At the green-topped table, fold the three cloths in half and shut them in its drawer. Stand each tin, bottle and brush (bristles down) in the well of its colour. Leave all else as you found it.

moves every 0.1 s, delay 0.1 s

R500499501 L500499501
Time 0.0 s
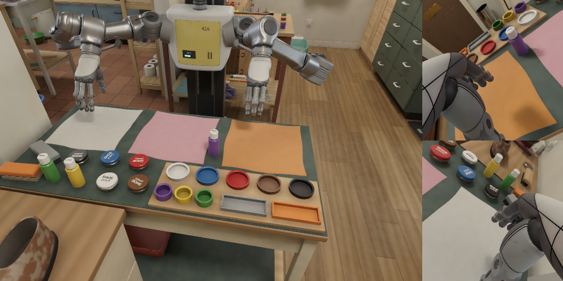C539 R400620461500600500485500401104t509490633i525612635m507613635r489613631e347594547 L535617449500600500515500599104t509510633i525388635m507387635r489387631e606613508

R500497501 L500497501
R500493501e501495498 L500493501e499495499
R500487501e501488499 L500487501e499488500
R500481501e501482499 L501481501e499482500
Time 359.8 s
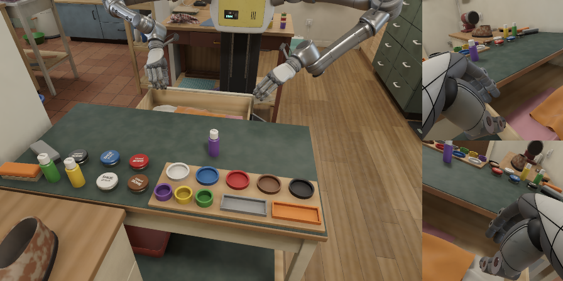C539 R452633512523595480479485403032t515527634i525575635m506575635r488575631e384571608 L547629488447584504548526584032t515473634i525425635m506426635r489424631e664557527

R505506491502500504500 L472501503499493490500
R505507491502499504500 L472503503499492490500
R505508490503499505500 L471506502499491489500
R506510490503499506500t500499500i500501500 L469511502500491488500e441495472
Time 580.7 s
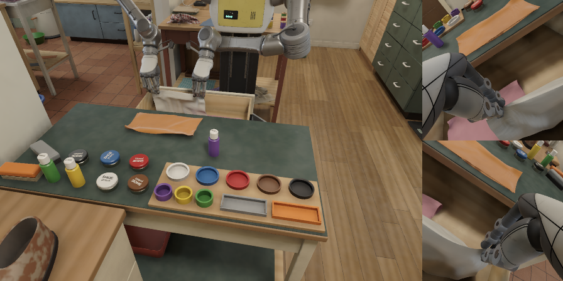C539 R441642514508600499483500401000t516537635i525552635m507552636r489551631e392530579 L486642506492600502517500598000t517457636i526446636m507449634r488449632e580584504

R498511483t502515495 L498511483t502482494
R498512484t502515495 L498512484t502482494
R498512485t502515496 L499512484t502482494
R499512485t502515496 L499512485t502482494
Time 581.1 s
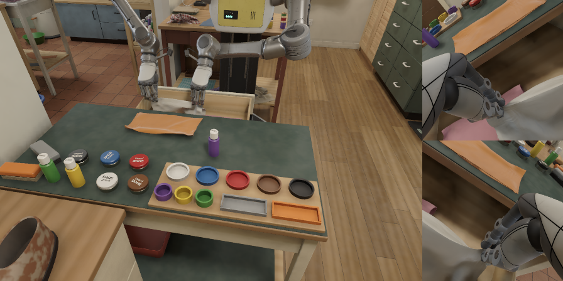C539 R440647506508600499483500401000t516537635i525552635m507552636r489551631e394533572 L485647498492600502517500598000t517457636i526446636m507449634r488449632e580585505

R499513485500500501500t502515495e507508482 L499512486499500499500t502482494
R499513486t502515495e509509480 L498513486t502482494
R499513487499500502500t502515495 L498513486t502482494
R498514488t502515496 L499513487t502482494
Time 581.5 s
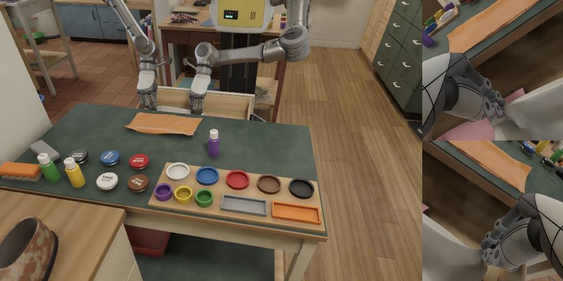C539 R439653500508600499483501401000t516537635i525552635m507552636r489551631e397537565 L484653492493600501517500598000t517457636i526446636m507449634r488449632e580587506

R498515488t502515496 L499514489t502482494e496504502
R499514489t502515495 L499514490t502482494
R499513491500500500500t502515495 L500513491t502482494
R500511493t502515495 L500510493t502482494
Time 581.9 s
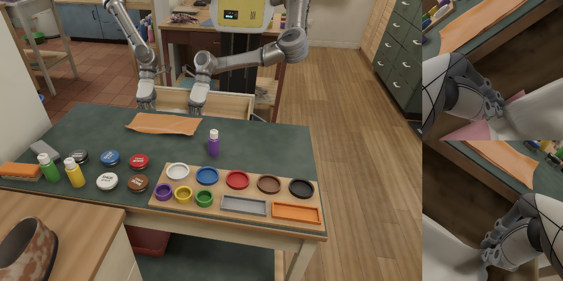C539 R438660495507600499483500401000t516537635i525552635m507552636r489551631e399542560 L483659487493600501517500598000t517457636i526446636m507449634r488449632e578589506

R500508495t502515496 L500507495t502482494
R501504498t502515496 L501504497t502482494
Rt502515495 L501501500t502482494
Rt502515495 Lt502482494
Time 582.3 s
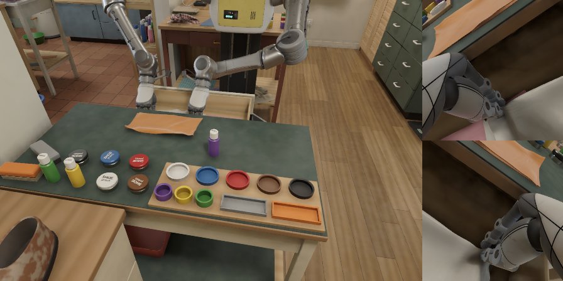C539 R438664493507600499483500401000t516537635i525552635m507552636r489551631e401545558 L483663484493600501517500598000t517457636i526446636m507449634r488449632e578591507

R500499501t502515495 Lt502482494
Rt502515496 Lt502482494
Rt502515496 Lt502482494
Rt502515495 Lt502482494
Rt502514495r500501500 Lt502483495i497509497m499500500
Rt501510497i499498499m499500499r500504501 Lt501489497i498503499m500497501r500496500
R501499502t501508499i500502500m499503499r500506501 L501499502t501493498i498502499r500497500
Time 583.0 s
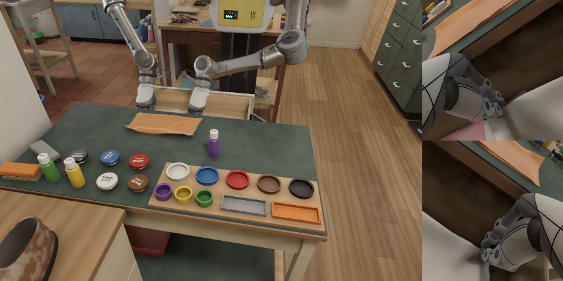C539 R437663493507600499483500401000t516537635i525552635m507552636r489551631e401545558 L483662484493600501517500598000t517457636i527446636m506449634r488449632e578591507

Rt500502499i500509501m499509499r500508500 L501498503t500501498i499495500m500494501r500493500
R502497502t501504499i500507500m500505499r500505500 Lt500499499i498501499m500498501r500498500
R502496502t500499499i500508499m500507500r500506500 L501496501t500502498i498499498m500495501r500496500
R501495501t500499500i500503499m500503500r500503500 L501495501t500501499i499501498m500498500r500499500
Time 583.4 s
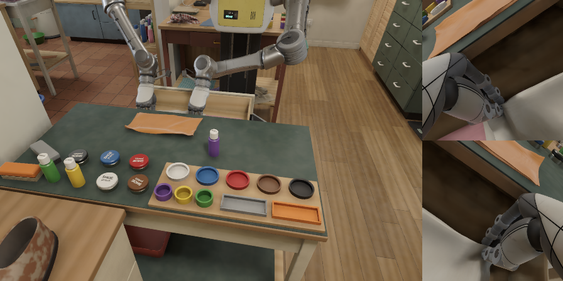C539 R438663493507600499483500401003t517540634i525559636m506559635r489559631e400545558 L483662485493600501517500598000t517456635i525441636m506444635r488443632e578591507

R501492501t499495500i500504500m500505500r500505500 L501492501t499505499i499497498m500494500r500495500
R501488501t499493500i500506500m500506500r500507500 L501488501t499508499i500493499m500492500r500493500
R501483502t498490500i500509500m500509500r500509500 L501483501t498510500i500489500m500490500r500492499
R501478503t499492500i500508500m500508500r500509500 L502479503t498510500i501489501m500489500r500491500e500487495
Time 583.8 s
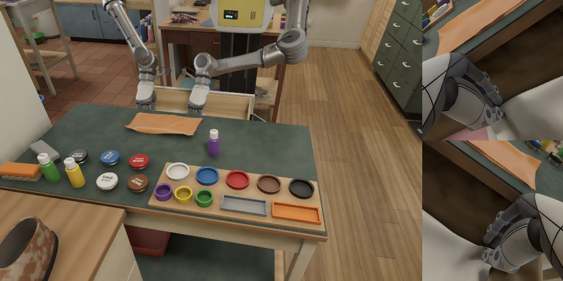C539 R438660493507600499483500401013t516537634i525565635m506565635r489565631e400543559 L483659485493600501517501598006t517461634i524439634m506438635r488438632e579589507

R502471505t499495500 L502472505t499508501i501492502m500492501r500491500e500484494
R502466506m500503501 L502465505i500496501e500480493
R502461504e502469509 L501461504m500498500e500478493
R501459501m500500501r500499500e503470510 L501459501e500477493
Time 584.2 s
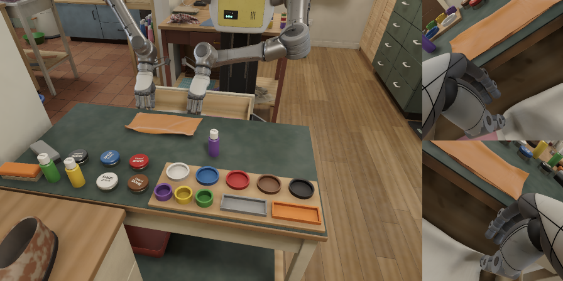C539 R438649495507600498483500401028t515529634i525573635m506573635r489574631e399534563 L483648487493600501517501599028t515471634i525427636m506428636r488428631e580583504

R501460497m500499500e500477513 L501460498e499478494
R500465494t500501500i500499500m500498499r500498500e500483511 L500465494t500499500i500501500m500501500e499479495
R499471489t500503499 L499471489t500498500r500501500
R499479487t500499500i500501500 L498479487
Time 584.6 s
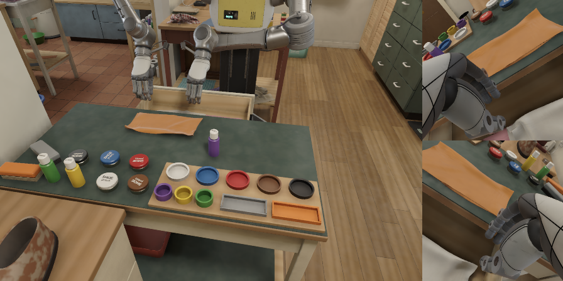C539 R438633494507600498483500401028t515529634i525573635m506573635r489573631e399524569 L483632486493600501517501599029t515472634i525427635m506427635r488427631e580573501

R500489491t500499500i500501500m500501500 L499489491
Rt500503500i500499500m500499500
R501498501t501509498i500495499
Rt501511498i500494499m500497500
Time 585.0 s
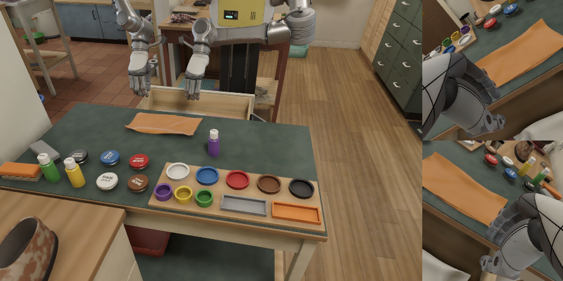C539 R437628490507600499483500401027t515529634i525573635m506572635r489572631e400520569 L482627482493600501517500598026t515470634i525428635m506428635r488428631e580570501

Rt499497501i500501501m500501501r500501500
Ri500503501m500501501 L502499501
R501500501
R501500502
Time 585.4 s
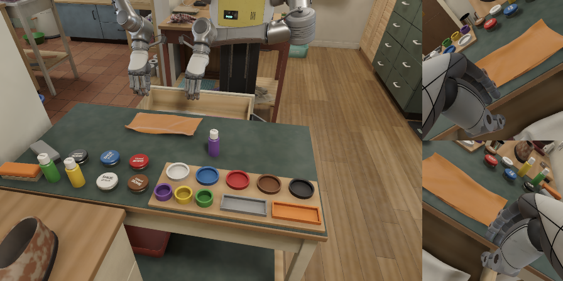C539 R437628490507600499483500401023t516532634i525571635m506571635r489573631e400520569 L482627482493600501517500598026t515470634i525428635m506428635r488428631e580570501

Rr500499500
hold
hold
L501504503499500500500
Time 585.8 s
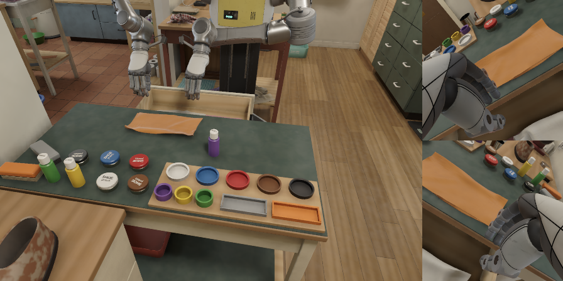C539 R437628490507600499483500401026t515530634i525572635m506572636r489572631e400520569 L482627482493600501517500598026t515470634i525428635m506428635r488428631e580570501

L502510505498500500500
L503516508497500500500m500501500
L504521509496500500500
L505526510496500499500e498516504
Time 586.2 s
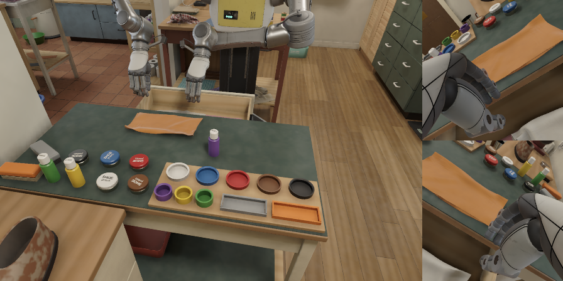C539 R437628490507600499483500401026t515530634i525572635m506572636r489572631e400520569 L483632484493600498517504598026t515470634i525428635m506428635r488428631e580573501

L505528509497500499500t500499500i500501500r500501500e499515504
L505530507e500518505
L505530506e501518505
L505529505
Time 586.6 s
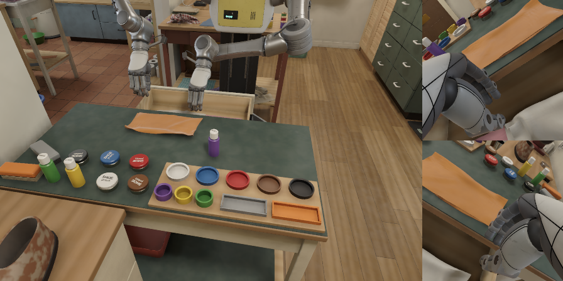C539 R437628490507600499483500401026t515530634i525572635m506572636r489572631e400520569 L484644487494600494517507598025t515470634i524429635m506429635r488428631e580580503

L505528504
L504527503
L502524502
L501520502e497512505
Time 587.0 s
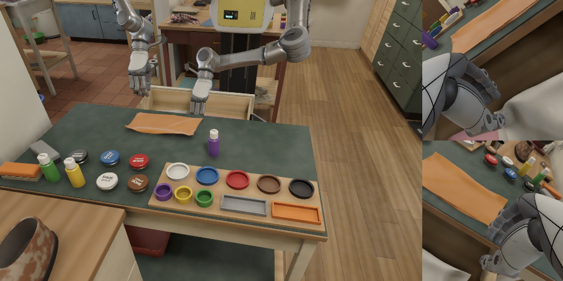C539 R437628490507600499483500401026t515530634i525572635m506572636r489572631e400520569 L486656488494600494517507598024t515469634i524429635m506429635r488429631e580587506

L501517502e497509504
L501512501e498506503
L501508500
hold
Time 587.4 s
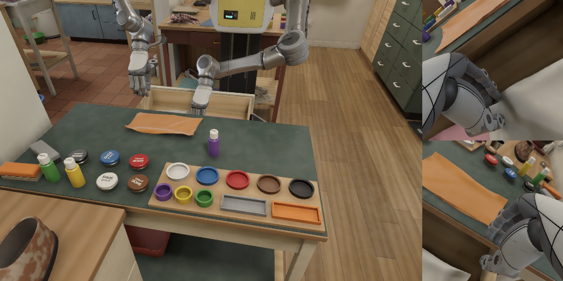C539 R437628490507600499483500401026t515530634i525572635m506572636r489572631e400520569 L486663488494600494517507598024t515469634i524429635m506429635r488429631e579591507

L501500501
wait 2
Lt500497500i500503500m500503500r500503500
L501499500t500496499i500502500m500501500r500505500
Lt500499500i500501500m500501500r500501500
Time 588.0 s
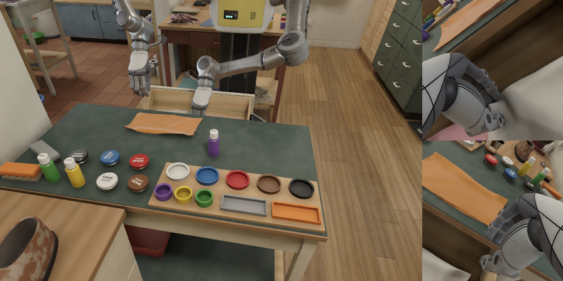C539 R437628490507600499483500401026t515530634i525572635m506572636r489572631e400520569 L486664488494600494517507598021t515468634i525431635m506430635r488430631e579592508

Lt500499500i500501500r500502500
Lt500495499i500503499m500502499r500504500
Lt500498500i500503500m500503500r500503500
Li500501500m501500500r500503500
Lt500497499i500502500m500501500r500502500
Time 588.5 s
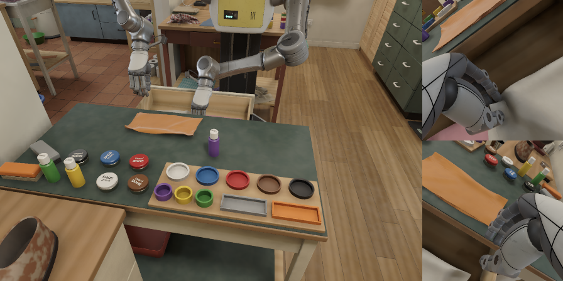C539 R437628490507600499483500401026t515530634i525572635m506572636r489572631e400520569 L486664488494600494517507598016t516464634i525433635m506431635r488434631e579592508

Lt500499500i500501500m500502500r500499500
Lt500499500m500501500r500501500
Lt500495499i500503499m500501500r500502500
Lt500502500i500499500m500499500r500499500
L501499500t500498500i500501500m500501500r500502500
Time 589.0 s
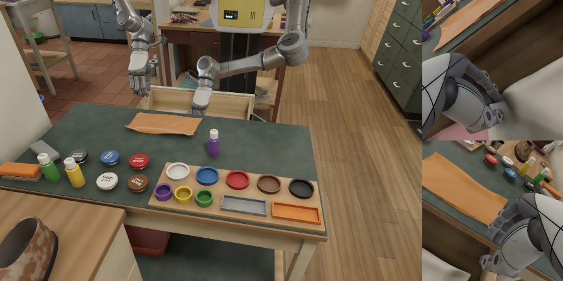C539 R437628490507600499483500401026t515530634i525572635m506572636r489572631e400520569 L486664488494600494517507598010t517461633i525436635m507433635r488437631e579592508

Lt499503501i500499501r501500500
L501499500t500498501i500503500m500504500r500503500
L501499499t500497500i500504500m500504500r500502500
Lt501496500i500505500m500504500r500503500
Lt501496500i500504500m500505500r500505500
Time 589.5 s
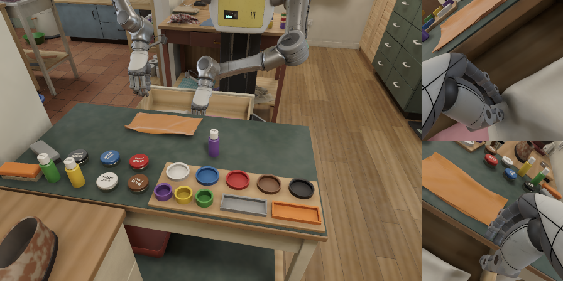C539 R437628490507600499483500401026t515530634i525572635m506572636r489572631e400520569 L486664488494600494517507598008t517461634i525437635m507436635r489438631e579592508

Li500505500m500505500r500505500
Lt501497500i500505500m500505500r500505500
L501499500499500501500t501496500i500505500m500505500r500505500
L501498499495500501500i500505499m500505500r500505500
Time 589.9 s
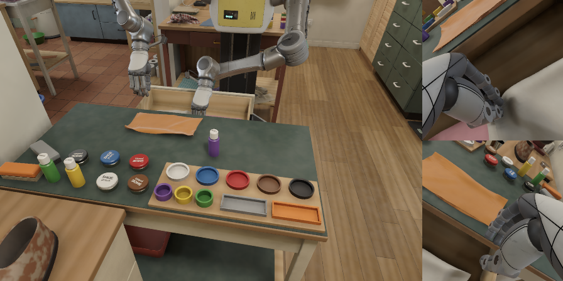C539 R437628490507600499483500401026t515530634i525572635m506572636r489572631e400520569 L486664487494600494517507598000t517457634i525444636m507443635r489445632e579592508

L501497498490500502500t501495500i500505499m500506500
L500497496487500502500t501494500
L500497493486500502500t501493499i500502499m500503498
L500498491486500503500t501490497i499504499m499505497e495504503
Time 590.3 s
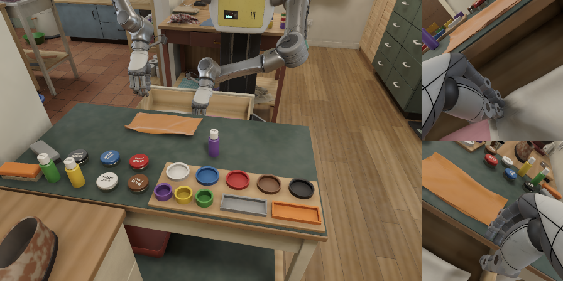C539 R437628490507600499483500401026t515530634i525572635m506572636r489572631e400520569 L486663485492598480517522596000t517458636i526446636m507445637r489449632e579594508

L500500490487500503500t502485495i498506497m499508496e495504503
L500500490489500502500t502483494i498508497e495505503
L500501492492500501500t502483495e496504503
L501500495495500501500t502484494
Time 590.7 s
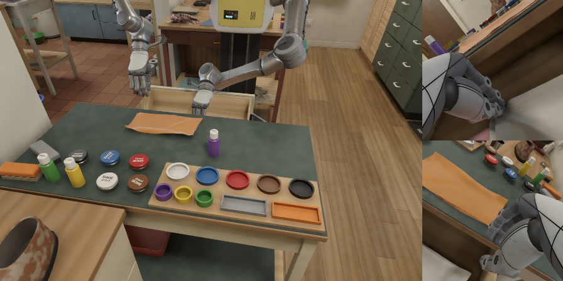C539 R437628490507600499483500401026t515530634i525572635m506572636r489572631e400520569 L485663480489592463516538591000t517456636i526447635m507445637r489449631e578595509

R502499501 Lt502484494i497507497
Lt502484494
Lt502483494
Lt502483495
Lt502483495
L501499501501500500500t501488496i499500500m500504497r500497500
